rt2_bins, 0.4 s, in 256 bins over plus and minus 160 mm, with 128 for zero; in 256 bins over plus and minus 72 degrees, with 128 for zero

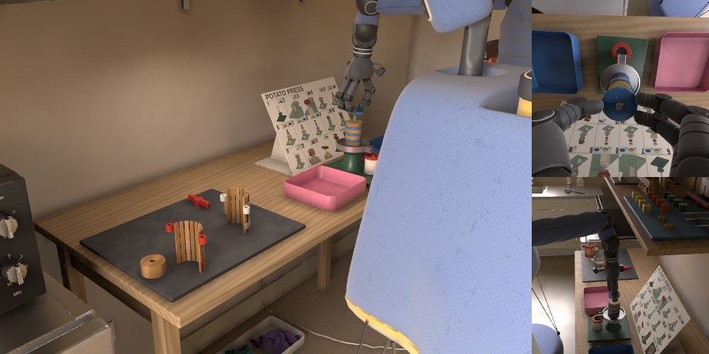R 669 -472 224, 7 1 -100, -7 100 0, 46, tips 0 -37 161, 15 32 161, -15 32 160. Base. Camera -376 844 645, 70 -61 -37, -66 -75 0

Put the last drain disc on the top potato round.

0 128 129 115 128 129 128 202 128 128 128 128 128 128 128 128 128 128 128 128
